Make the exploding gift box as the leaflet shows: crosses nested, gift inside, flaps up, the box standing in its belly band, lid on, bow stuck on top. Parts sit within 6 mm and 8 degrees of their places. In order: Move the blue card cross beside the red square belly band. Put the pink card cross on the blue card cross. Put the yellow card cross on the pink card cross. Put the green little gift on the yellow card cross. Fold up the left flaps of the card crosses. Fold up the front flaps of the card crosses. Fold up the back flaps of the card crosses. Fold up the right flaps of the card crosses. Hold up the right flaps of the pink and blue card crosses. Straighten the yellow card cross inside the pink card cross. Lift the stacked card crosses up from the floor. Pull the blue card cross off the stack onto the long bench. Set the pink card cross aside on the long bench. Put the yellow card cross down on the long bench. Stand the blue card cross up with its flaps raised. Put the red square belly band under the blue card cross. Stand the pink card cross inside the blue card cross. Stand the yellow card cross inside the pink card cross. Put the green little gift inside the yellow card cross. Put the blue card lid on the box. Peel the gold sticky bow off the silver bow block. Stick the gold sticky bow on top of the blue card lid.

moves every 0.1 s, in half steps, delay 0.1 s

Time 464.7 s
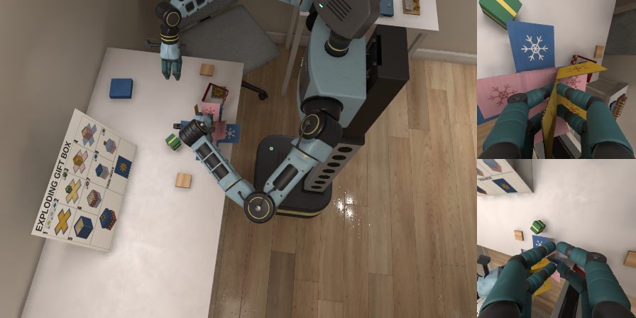C569 R446777437496591459510541591001t519491631i519508631m481508630r481491630e514722500 L475797398512582555509444582000t518505628i519495629m481496630r481506629e522759312

Rr500499501
hold
hold
hold
hold
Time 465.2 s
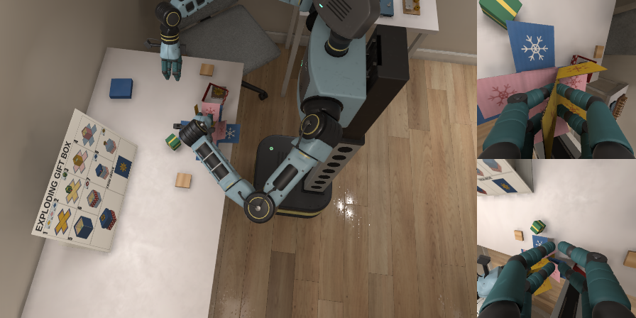C569 R446777437496591459510541591003t519491631i519510631m481509631r481490631e514722500 L475797398512583555509444582000t518505628i519495629m481496630r481506629e522759312

hold
hold
hold
hold
hold
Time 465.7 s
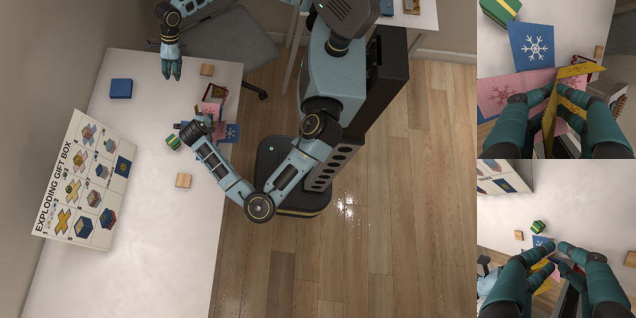C569 R446777437496591459510541591003t519491631i519510631m481509631r481490631e514722500 L475797398512583555509444582000t518505628i519495629m481496630r481506629e522759312

hold
hold
hold
hold
hold
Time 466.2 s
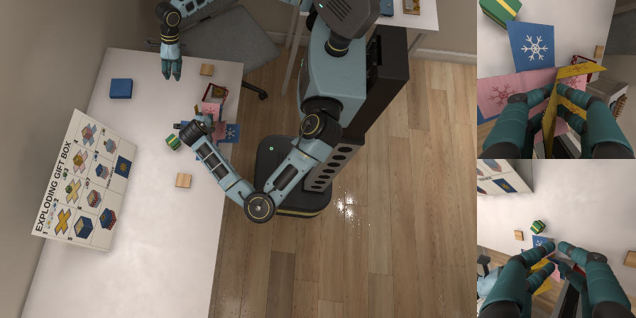C569 R446777437495591459510541591003t519491631i519510631m481509631r481490631e514722500 L475797398512583555509444582000t518505628i519495629m481496630r481506629e522759312

hold
hold
hold
hold
hold
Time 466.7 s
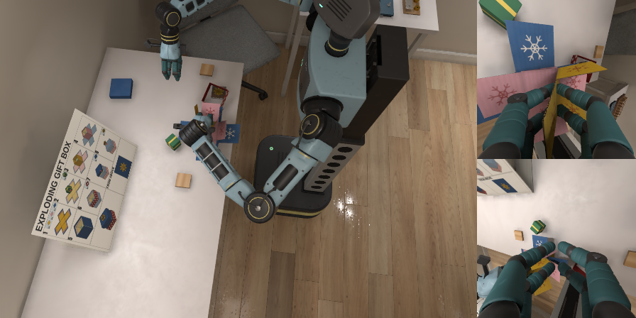C569 R446777437495591459510541591003t519491631i519510631m481509631r481490631e514722500 L475797398512583555509444582000t518505628i519495629m481496630r481506629e522759312

hold
hold
hold
hold
hold
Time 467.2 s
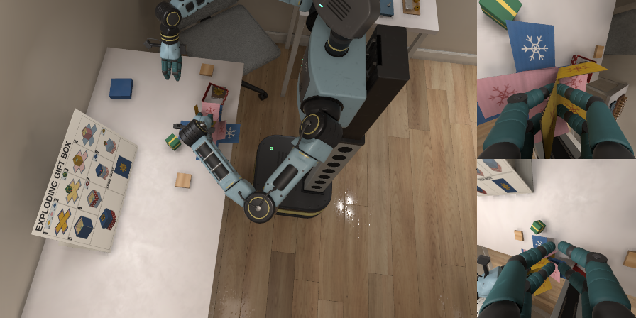C569 R446777437496591459510541591003t519491631i519510631m481509631r481490631e514722500 L475797398512583555509444582000t518505628i519495629m481496630r481506629e522759312

hold
hold
hold
hold
hold
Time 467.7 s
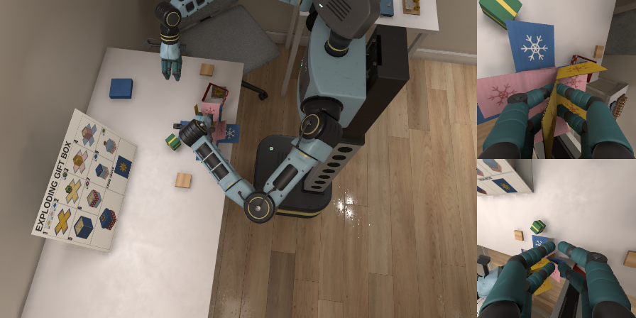C569 R446777437496591459510541591003t519491631i519510631m481509631r481490631e514722500 L475797398512583555509444582000t518505628i519495629m481496630r481506629e522759312

hold
hold
hold
hold
hold
